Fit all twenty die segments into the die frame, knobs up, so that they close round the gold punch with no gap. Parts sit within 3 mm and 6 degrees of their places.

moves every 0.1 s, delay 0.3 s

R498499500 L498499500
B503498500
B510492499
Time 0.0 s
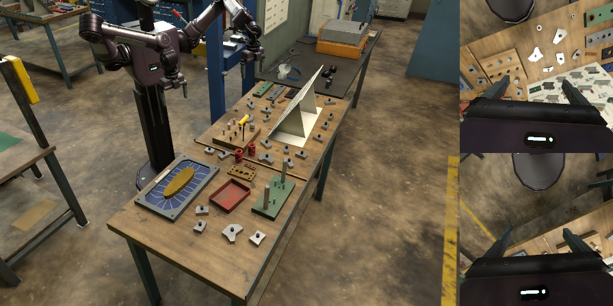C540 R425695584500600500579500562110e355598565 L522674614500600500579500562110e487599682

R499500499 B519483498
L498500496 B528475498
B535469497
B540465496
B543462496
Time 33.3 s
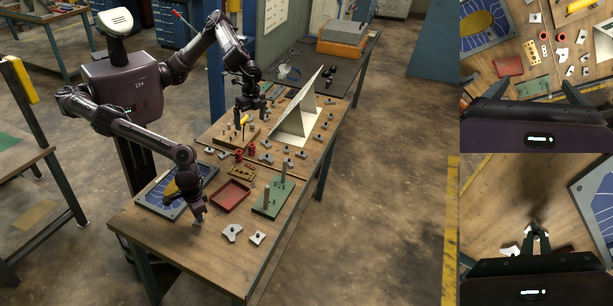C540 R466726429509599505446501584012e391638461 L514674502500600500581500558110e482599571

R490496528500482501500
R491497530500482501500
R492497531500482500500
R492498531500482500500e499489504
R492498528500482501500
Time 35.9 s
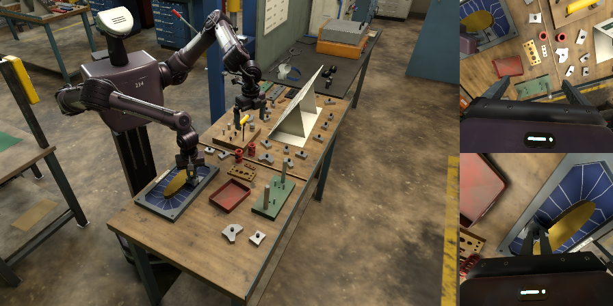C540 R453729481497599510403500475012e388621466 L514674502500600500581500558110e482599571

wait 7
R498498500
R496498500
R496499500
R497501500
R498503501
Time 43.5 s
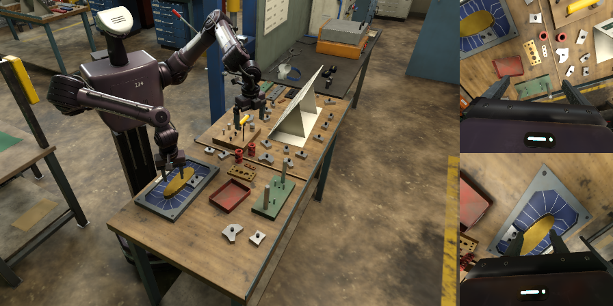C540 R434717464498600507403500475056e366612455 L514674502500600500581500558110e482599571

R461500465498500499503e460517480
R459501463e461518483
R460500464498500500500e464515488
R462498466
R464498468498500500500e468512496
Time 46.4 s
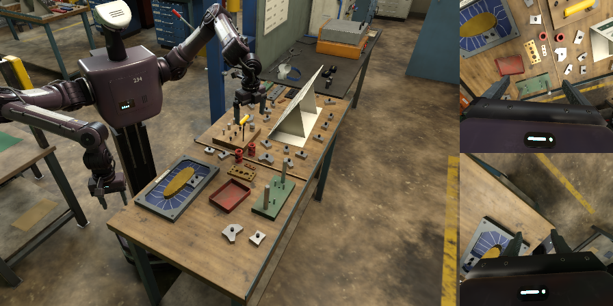C540 R393707427500600500403501474059e324614445 L514665502500600500581500558110e482591571

R500479501e504480499 L500479500e500480495
R499479501e503480499 L499479501e500480496
R499480501e504480499 L499480502e501481496
R499485501e505482498 L499484502e503483497
R499492501 L499492501
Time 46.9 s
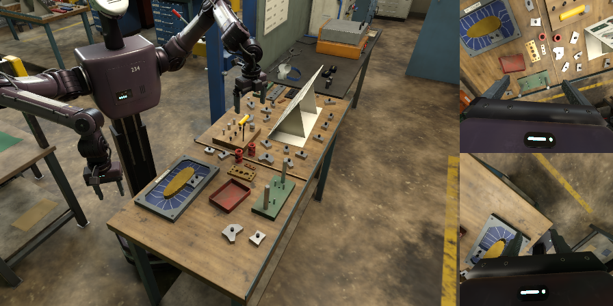C540 R393696427500600500403501474059e324602445 L514653501500600500581500558110e481579571

hold
hold
R500498501
hold
hold
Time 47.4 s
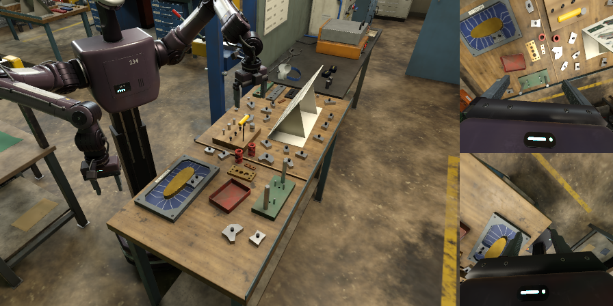C540 R393692427500600500403501474059e324598444 L514650501500600500581500558110e482575571

L499499502
L501498503
L503497505499500499500
L505495507499499499500
L507494510498499499500e499496505
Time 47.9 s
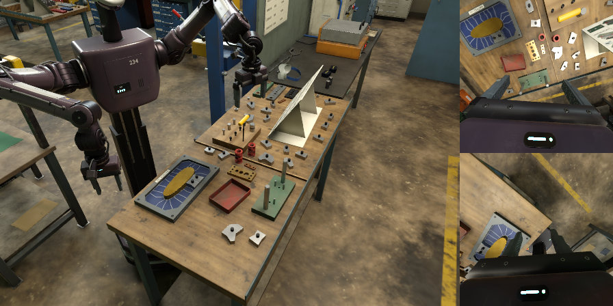C540 R393692427501600500403501474059e324597445 L514649502500600500581500558110e482575571

L509492512498499498500
L510491515498498498500
L512490517497498498500
L514490519496498498500e498498516
L514490522496498498500
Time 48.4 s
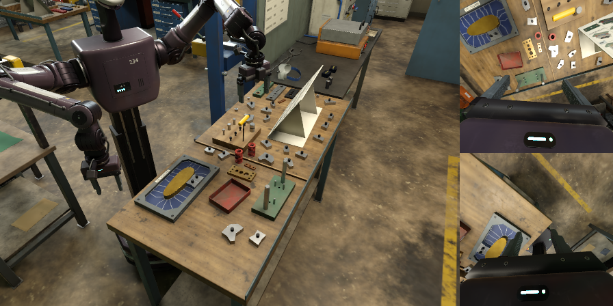C540 R393692427501600500403501474059e324597444 L519646507503600497580500560110e482573577

L514490524496498498500e497499519
L514490526496498499500
L513491526495498499500e497502522
L512494527494498499500
L511496528494498499500e497507526
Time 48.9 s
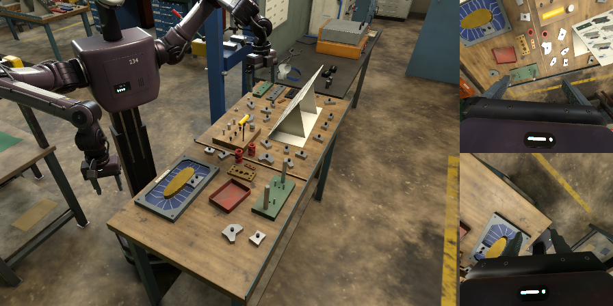C540 R393692427501600500403501474059e324597444 L527641519506599489578502563110e480573590

L510498528494499499500
L508500526493499500500e497510526
L506503524493500500500
L503506521493501500500e498516525
L500509517492502501500
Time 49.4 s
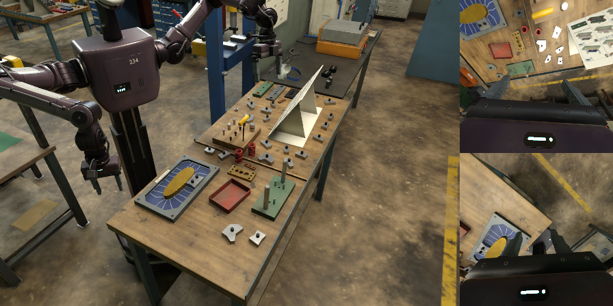C540 R393691427501600500403501474059e324597444 L534639534507597477576510564110e478578607

L498512513491503502500
L496514509491504502500e501523521
L493516504491505502500
L489519498492506502500
L486521493492506503500e507530512
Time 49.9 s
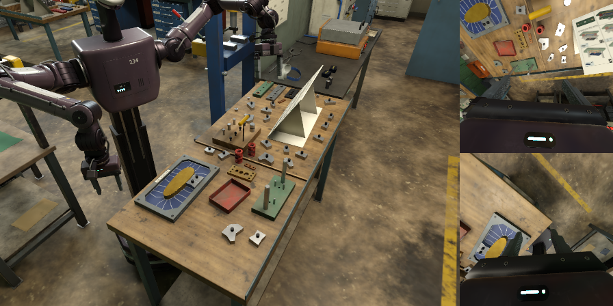C540 R394691427500600500403501474059e325597444 L535645542504592461579522558110e477591622

L483522488492506504500e509533509
L478524484493507505500e511533504
L474525480495508505500e512532500
L470524477496508505500e514530495
L465523474497509506500e515530491
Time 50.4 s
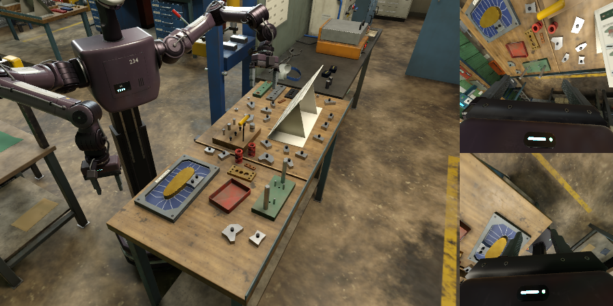C540 R393692427500600500403501474059e325597444 L527658537492584447583535544110e480607629

L462521472497511506500e516526487
L460520473499511505500
L459513472499512503500e517519480
L457513474500513502500
L458509475501513500500e517513475
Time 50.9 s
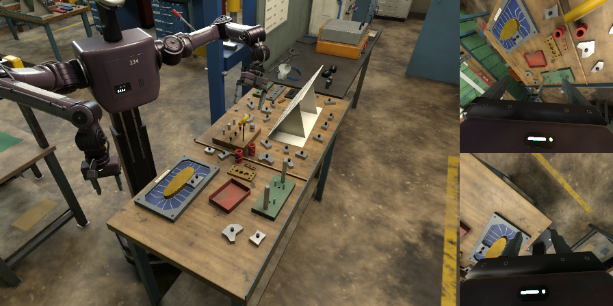C540 R394691427501600500403501474059e325597444 L509670522473580446585546526110e487621625

L459508479502514499500e516506474
L460507483502514498500e515502473
Re502503500 L463506486502514496500e513499474
L466507491503513495500e512495474
Re501504501 L466502493504515493500e512487471
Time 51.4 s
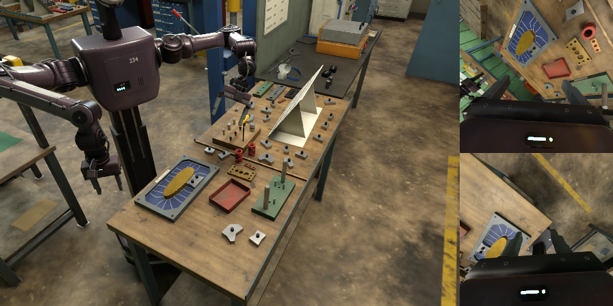C540 R393691427500600500403500474059e325596444 L486676509460581457589546504110e496626612

L472503497505513492500e509484473
L477504501505512491500e507483475
L483503503505510491500e505480478
L488506506505509491500e503481480
L492505508505508490500e501481482
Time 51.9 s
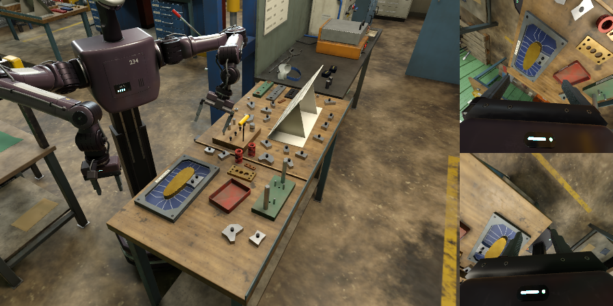C540 R393691427501600500403501474059e324597444 L471680506462589473593535485110e501621600

L495504509505507490500e500480484
L498504510505506491500e499480486
L501503510504506491500e498479488
L503502511504505491500e497480490
L505502511504503492500e496482491
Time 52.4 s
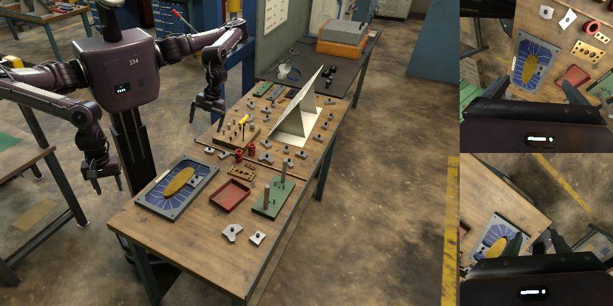C540 R393691427501600500403501474059e324597444 L468683510476596487594520474110e501610592

L506501511504503493500e495483492
L506500510504503493500
L506500509503502493500e496486493
L506500509503501494500
L506499508502501495500e495488496
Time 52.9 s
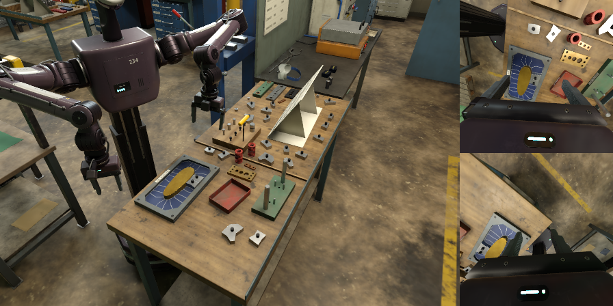C540 R393692427500600500403501474059e325597444 L471684515490599496594508468110e499601588

L505499506502501496500
L503498505501500497500
L502499504501500498500e498495497
hold
hold
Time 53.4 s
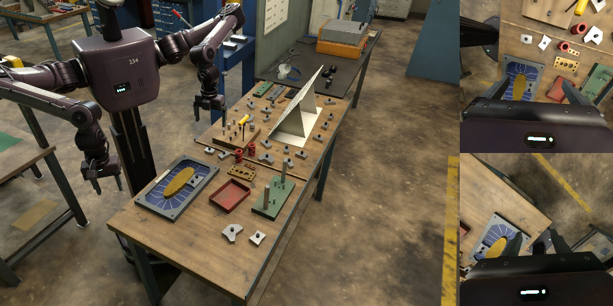C540 R393692427501600500403501474059e324597444 L474684519499600500594501467110e497596587

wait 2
L499499502
L498499503
hold
L499499501
hold
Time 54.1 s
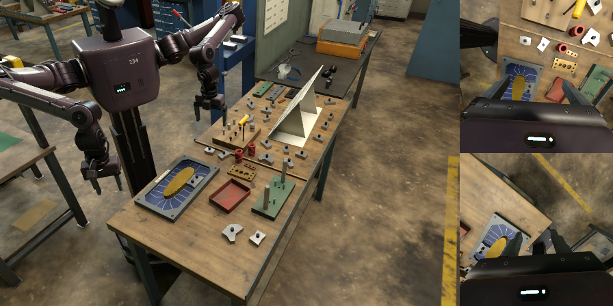C540 R393692427501600500403501474059e324597444 L474684519500600500594500467110e497595587

hold
L498508505500501500480
L496519511500502500460
L494530517500504500500
L493539521500505499460
L493543525499505500460e509533509
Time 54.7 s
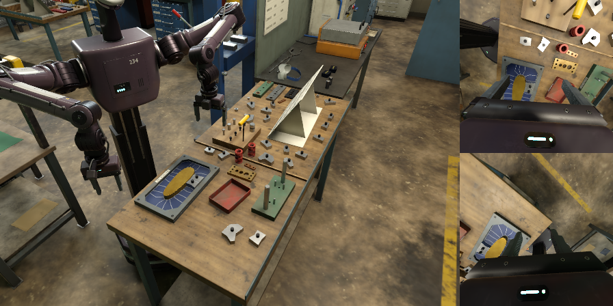C540 R393692427501600500403501474059e324597444 L474687521500600500594500466110e497598588

L493543527499505500460e509543516
L493543528500505500460e505542517
L493543527500505499500e501538516
L494544521500505499500e500533511
Re504497499 L495545514500504500500e500527504
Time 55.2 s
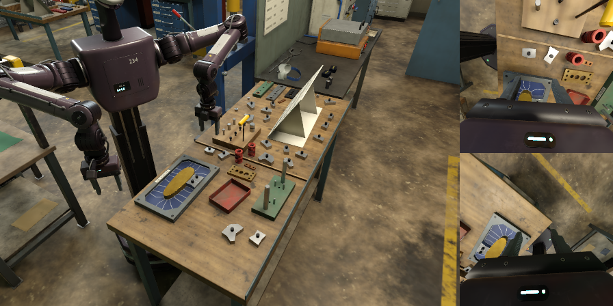C540 R393692427501600500403501474059e324597444 L470709533500600500590500457050e501616595

L497539508e501522498
Re504497498 L498535504
L498523501e501511493
L498512500
L498506502
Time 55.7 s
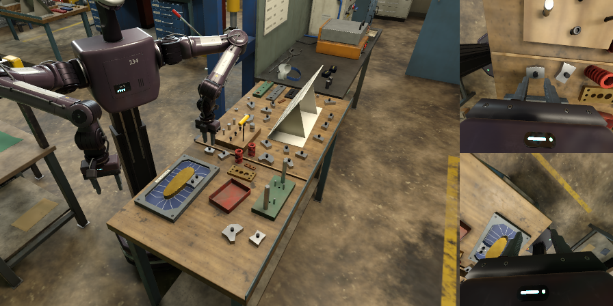C540 R393692427500600500403501474059e325598445 L468733542500600501587500451031e502629596

L499500500
hold
hold
hold
hold
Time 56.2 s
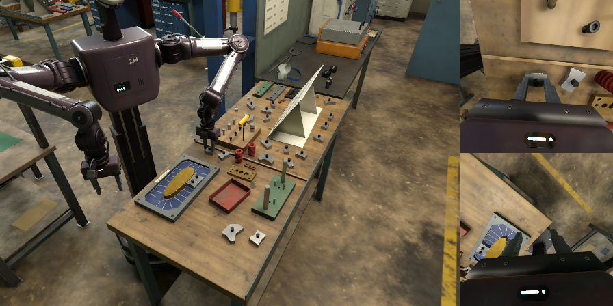C540 R393692427501600500403501474059e325597444 L468738541500600500587500451031e502632596

L499499501500500500468
hold
hold
hold
hold
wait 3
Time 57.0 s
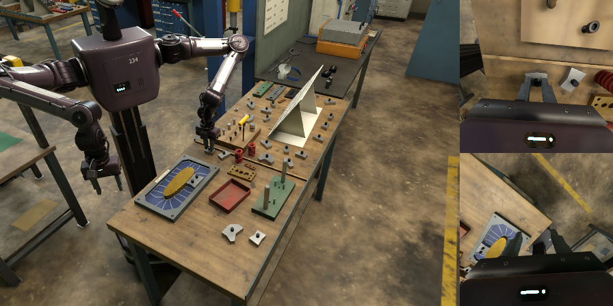C540 R393692427501600500403501474059e325597444 L468738541500600500587500451012e502632596

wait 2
L500490500
L500479499
L496467495500501500500
L490461489
L480472477500501499500e508490462
Re502502500 L470487467e509493437
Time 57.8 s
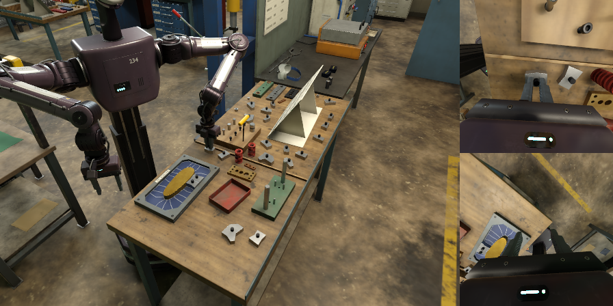C540 R394692427500600500403501474059e325597444 L468732541500600500587500451012e501629598

L464496462500501500500
L464499463500502500500
L465498464e490500436
L466499464500501501500e484493439
Re503502501 L468498464500501501500e479489443
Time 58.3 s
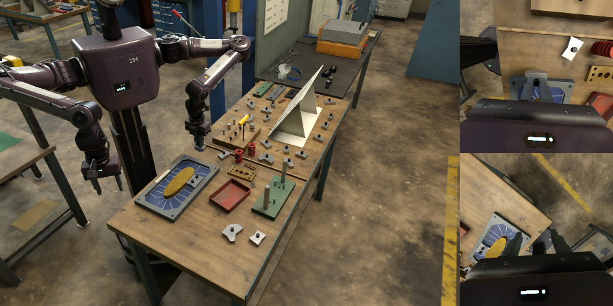C540 R394692427501600500403501474059e325597444 L454722525501600500586500449012e503627567

L469498464499502500500
L468498463
L467498463e472502458
L475507473500501501500
L485513483
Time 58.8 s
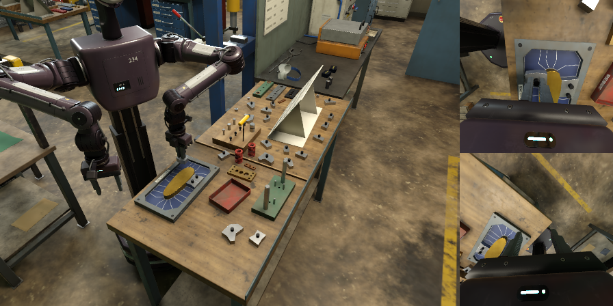C540 R393692427501600500403501474059e324597444 L436722504500600500585500447012e492626537

L495513494
L501510500
L502505501
hold
hold
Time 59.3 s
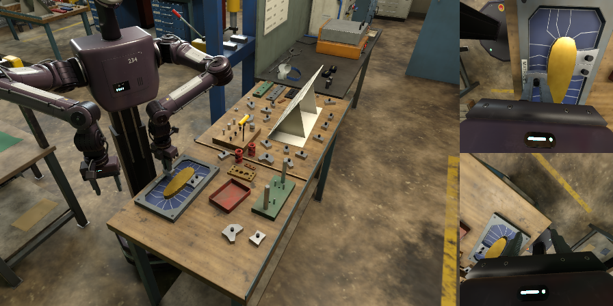C540 R393692427501600500403501474059e324597444 L427727492500600501584501446012e485629527

hold
hold
hold
hold
hold
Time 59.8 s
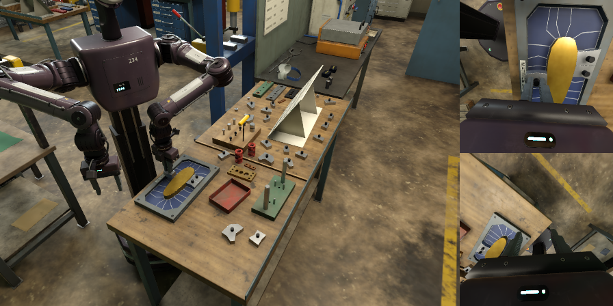C540 R393692427501600500403501474059e324597444 L427729492500600500584501446012e484630527

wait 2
L501499502500500499500
L502500502
L502502502
L501503502
L501503502
L502502501
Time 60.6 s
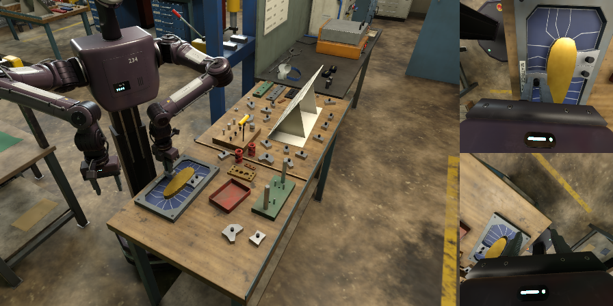C540 R393692427501600500403501474059e324597444 L427729492500600501584500446012e484630527

L502501501
L502501501
L502501501
L502502500
L502503500
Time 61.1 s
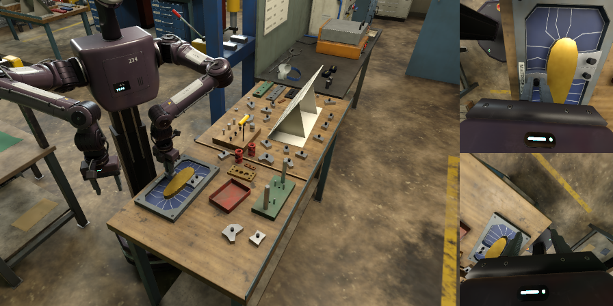C540 R393692427501600500403501474059e324597444 L428731493500600501584500446012e485631527

L501503500
L501503500
L501503501
L502503501
L502503501
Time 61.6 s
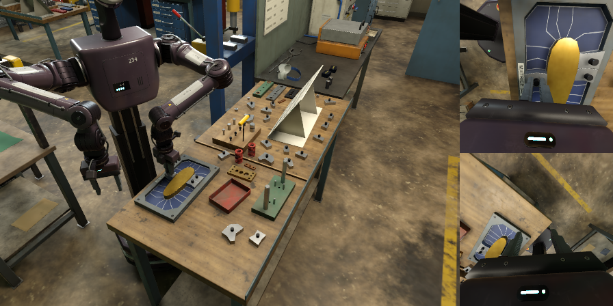C540 R393692427501600500403501474059e325597444 L428733493500600501584501446012e484632527

hold
hold
hold
hold
hold
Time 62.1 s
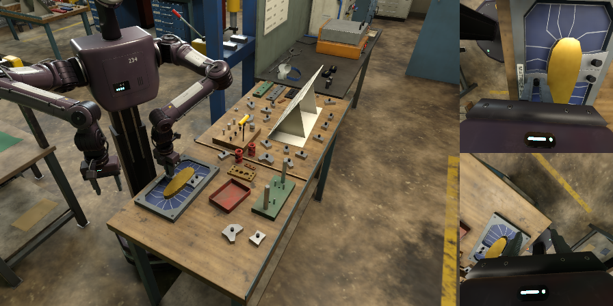C540 R393692427501600500403501474059e325597444 L428734493500600501584500446012e484633527

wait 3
L501499501
L501500501
L500500500
L500501500
hold
hold
L500500501
hold
hold
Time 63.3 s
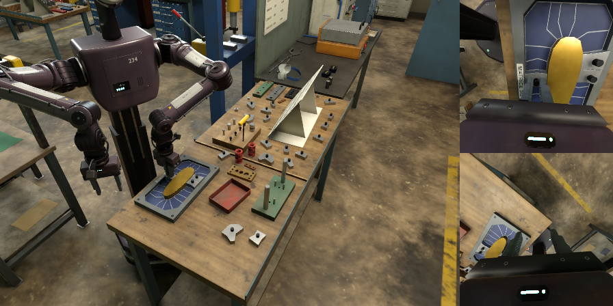C540 R393692427501600500403501474059e325597444 L428735492500600501584500446012e484634527

hold
hold
hold
hold
hold
L500499501
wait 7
L500499502500500500515
L500499502500500500507
hold
hold
hold
L500492501
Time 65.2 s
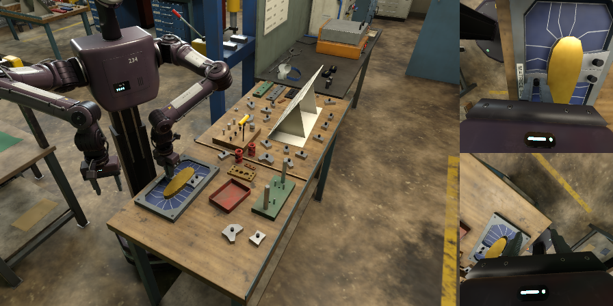C540 R393692427501600500403501474059e324597444 L427735492500600501584500446019e484634527

L500483502
L506472508500501500500
L515465515500502500500e516472517
Re503500499 L526472525500504500500e521467527
L534486534500505500500
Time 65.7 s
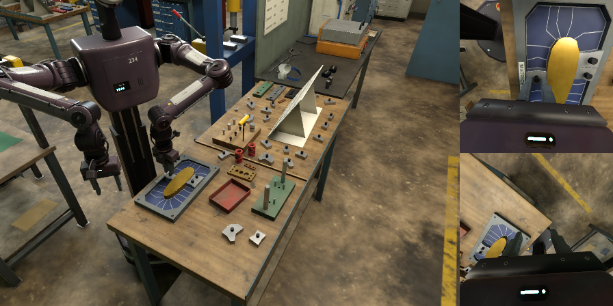C540 R393692427501600500403501474059e324597444 L428728494500600501584500446019e486630528

L536493538500505500500e526488546
L537491536500505500500
L537492536501505500500
L537493536501505500504
L536495536500505500500e511497561
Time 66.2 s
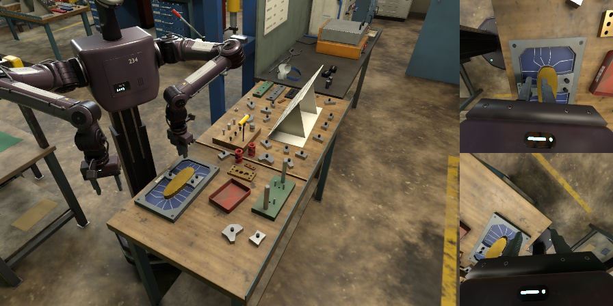C540 R393692427501600500403501474059e324597444 L446718510500600500579500439019e499618551

L534495536500505500503
L532494538500505500500
L531494541500506500500
L530496543500506499500
L527499544501505499503
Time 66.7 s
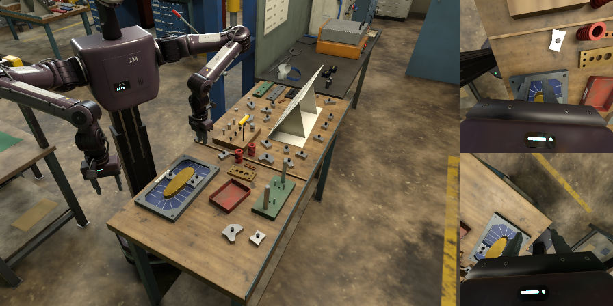C540 R393692427501600500403501474059e325597444 L465715530500600500573500431022e503618587

L526499544501505500500
L526498546500505500504e460520560
L526498547500505499500e457509552
L525498548501505499506e459497541
L525498546501505499500e463487532
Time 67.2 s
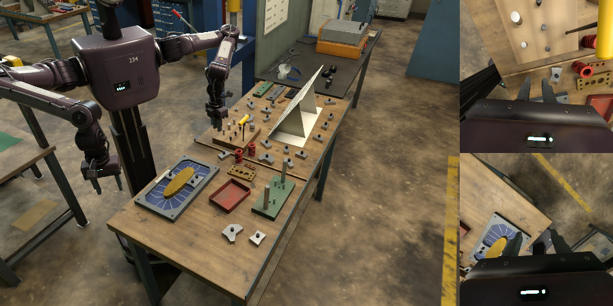C540 R393692427501600500403501474059e325597444 L481714555499600499565500424022e486630626

Re502503500 L525499545500505499500e468479524
L525500545500505500500e473473517
L524500545500506500503e477472511
L525500543500506499500
L527501542500505499500
